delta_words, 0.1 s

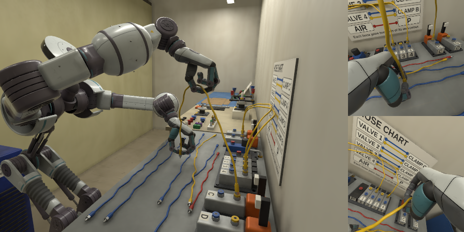R 108 90 759, 14 99 -5, 91 -15 -39, 0, tips 23 50 134, 28 65 136, 9 56 79. L 35 371 872, -12 91 -40, -97 -2 25, 0, tips 24 -43 133, 28 -70 135, 9 -56 79. Base. Camera 433, 0 22 98, 100 -1 0

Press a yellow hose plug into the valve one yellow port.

R right 25 up 6 near 7 tipnear 1 ccw 1 tipright 1 open 1t502507496i502493496m500500500 L right 32 up 31 near 1 ccw 6t502490496i501509495m500501501 B500500500
